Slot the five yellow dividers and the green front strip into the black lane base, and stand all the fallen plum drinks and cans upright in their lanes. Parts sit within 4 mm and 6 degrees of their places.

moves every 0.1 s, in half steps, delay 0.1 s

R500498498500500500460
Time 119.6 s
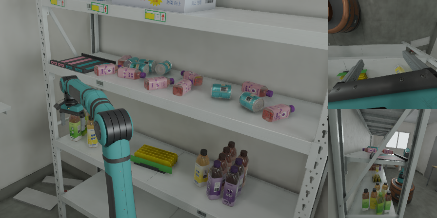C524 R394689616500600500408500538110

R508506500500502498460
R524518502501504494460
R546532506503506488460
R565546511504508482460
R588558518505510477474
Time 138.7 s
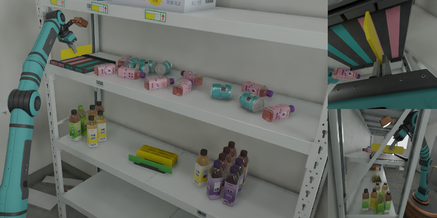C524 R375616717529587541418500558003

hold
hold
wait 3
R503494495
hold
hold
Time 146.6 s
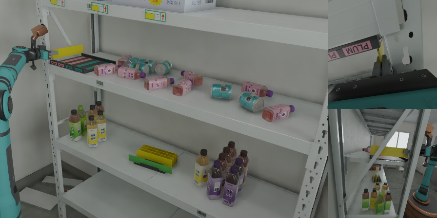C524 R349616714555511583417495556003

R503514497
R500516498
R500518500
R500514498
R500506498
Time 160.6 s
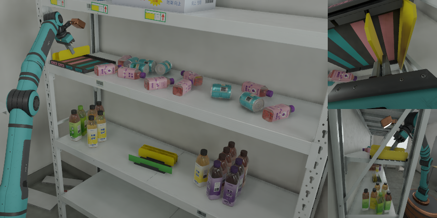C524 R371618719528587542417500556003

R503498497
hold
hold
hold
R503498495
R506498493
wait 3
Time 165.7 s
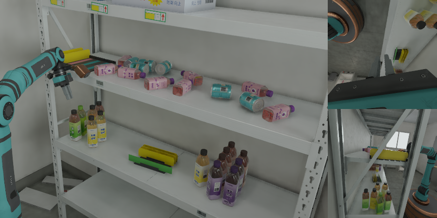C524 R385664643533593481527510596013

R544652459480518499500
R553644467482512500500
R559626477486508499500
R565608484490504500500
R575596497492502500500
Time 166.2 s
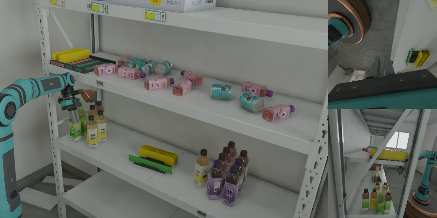C524 R395695635530589465539522589013

R590592509496502499500
R609584525501502496500
R629572538503502495500
R645558546508500494500
R655550548510500492500
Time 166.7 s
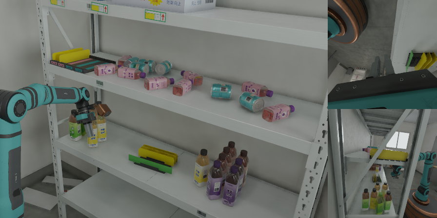C524 R415715638530587462541524588013

R662540544512500491500
R668534537513500489500
R675528532513500489500
R679526527513498489500
R677522524513498487500
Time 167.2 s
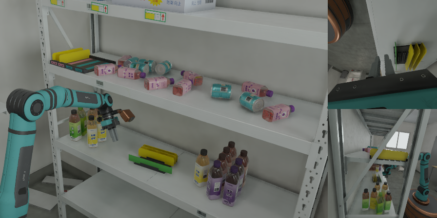C524 R448724647534588468543516589013

R675518524513498487500
R666516520511498486500
R655516513511498486500
R632516508509498488500
R602520503507498489500
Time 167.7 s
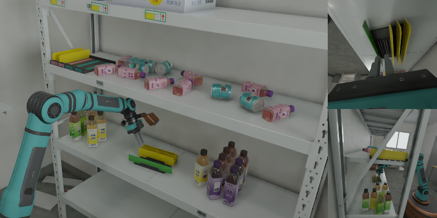C524 R484730652541588475543505590013

R569528504
R538536503503500495500
R516534502
hold
R500506500
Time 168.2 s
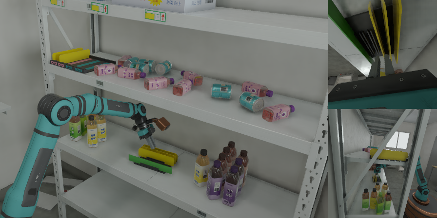C524 R499736653545587478543501590013

hold
hold
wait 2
R494496501
hold
R494496501
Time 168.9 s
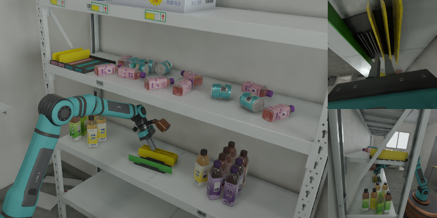C524 R499738653545587478543500590013

hold
R498496500
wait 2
R496510501
R496522501
R496534501
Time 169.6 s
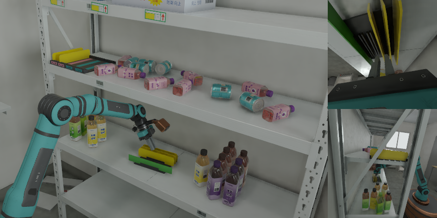C524 R499738653545587478543500590013

R498536501
R496538499
R496540499
R494538499
R496534499
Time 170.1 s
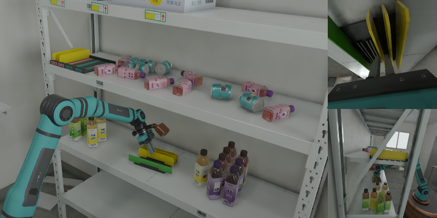C524 R498746653545587478543500590013

R496520501
hold
R498500500
hold
hold
hold
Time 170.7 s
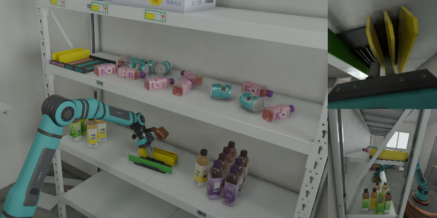C524 R498751653545587478543500590013

R498496500500500498487
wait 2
R497498497500500500500
R499496498
R499484498
R498468500
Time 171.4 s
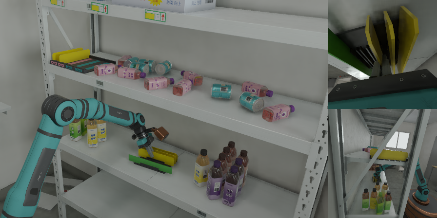C524 R498751653545587479543500590003

R498456500
R500452500
R500464500
hold
hold
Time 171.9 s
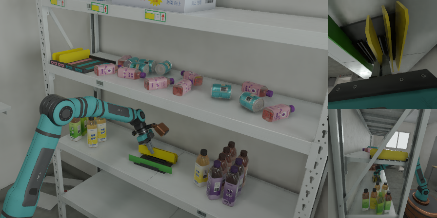C524 R498744653545586479543500590003

hold
R490480500
R478464499498500501500
R451452497497500503500
R423452495495502505500
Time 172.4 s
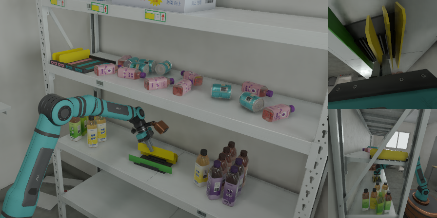C524 R496740653545587478543501590003

R387452490492502508500
R358454486491502512500
R337456477491500514500
R329460469489500514500
R328460462488500516500
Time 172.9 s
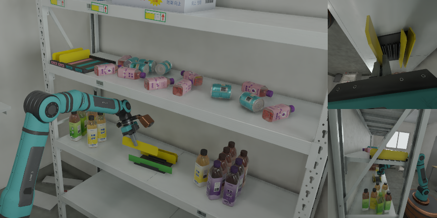C524 R471731651539588473543508590003

R329460460486500515500
R332456455488500516500
R331454451486498515500
R332446445488498516500
R335438441489498514500
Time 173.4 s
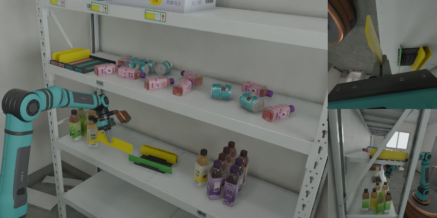C524 R435723642531589465541520589003

R347430444491498512500
R364422450495498511500
R386416461498496510500
R404406472502496509500
R417392485505496505500
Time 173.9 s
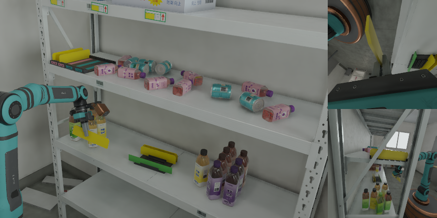C524 R406708631526589463537527589003

R427378497509494504500
R436364510514492503500
R443352518516490504500
R451342524518488502500
R457334527520484501500
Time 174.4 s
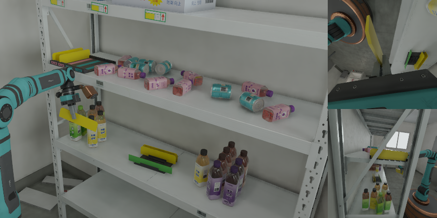C524 R392681632525592471532520593003

R467328529520480501500
R475324529523476499500
R479326530523474499500
R477326528523470497500
R475330529523466497500
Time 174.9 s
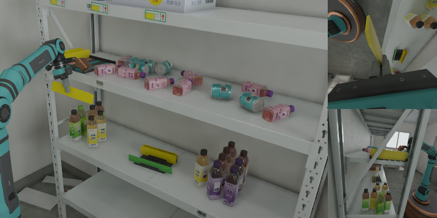C524 R385646639528595490516506598003

R476338531524462495500
R479360538522460495500
R480384549520460494500
R485412566516458491500
R488432586514456491500
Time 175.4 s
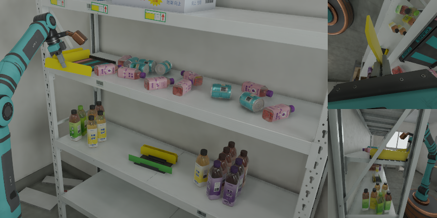C524 R380616647531594512489491599003

R494456605511454488500
R500474625509450486500
R504494643506448483500
R507510656504448482500
R511522658500448482500
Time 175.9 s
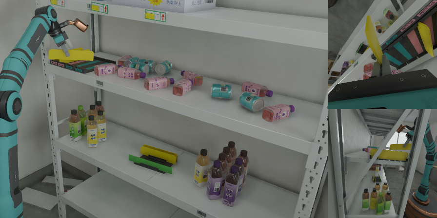C524 R379609671532590529454488588003

R512530653498450483500
R515530639498454483500
R519528623497458485500
R520516599499462487500
R520506574498466491500
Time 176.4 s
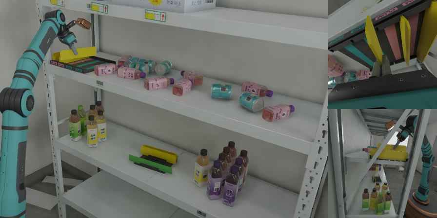C524 R382614701531587537427497568003

R514506546499476494500
R509514523501484496500
R504514507
hold
hold
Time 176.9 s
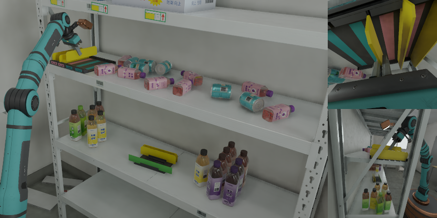C524 R384617710529586541417501556003

hold
hold
R500498498
hold
hold
R505498497
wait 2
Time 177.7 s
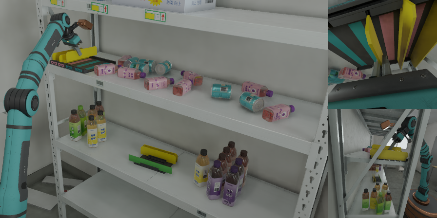C524 R384618710529586541417500556003

hold
hold
R499502496
R497506495
R497510495
R499508496
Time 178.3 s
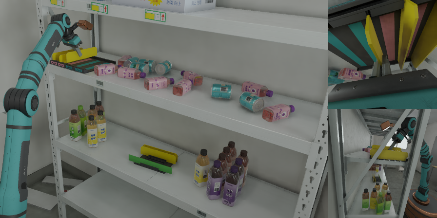C524 R384619710529586541417500556003

R501510496
R501510496
R503512497
R503514497
R503518497502500500500
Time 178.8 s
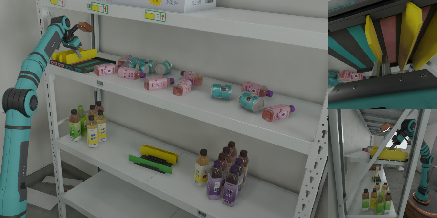C524 R384621710529586541417501556003

R501518496
R501512494
hold
hold
hold
R502500499500500500514
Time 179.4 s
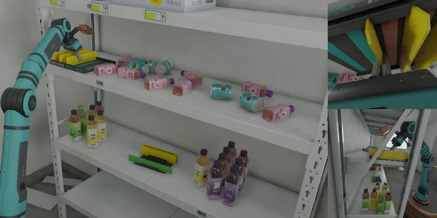C524 R384624709528586542417500556003

R502500499500500500510
hold
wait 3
R499494496
R492482490
R486468482
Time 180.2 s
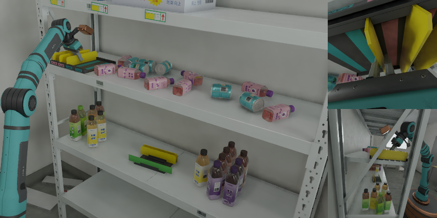C524 R384625710528587542417500556013

R481454475
R481446469
R485446460504504501500
R489450448505510503500
R496452427509520506500
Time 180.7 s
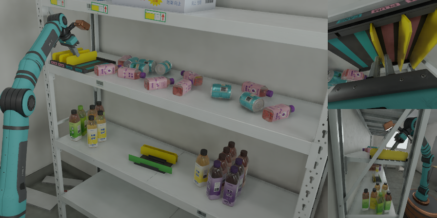C524 R380617705528586542418500557013

R502456410508530510500
R506474395507542514500
R510498385504550517500
R516530378498558518500
R523558374494562519500
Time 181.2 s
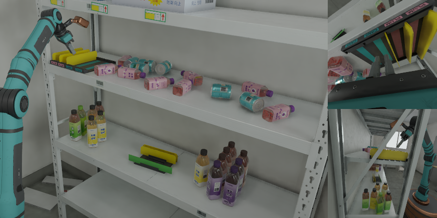C524 R381610687531586540433490574013

R522582378489566520500
R521596384486566517500
R522608388484566515500
R525616391481566510500
R526622397480564508500
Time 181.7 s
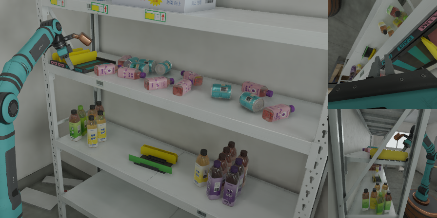C524 R385627663533593519475489596013

R524626403480560506500
R523636411479556503500
R524646415477550501500
R523654425476542498500
R527658434476536498500
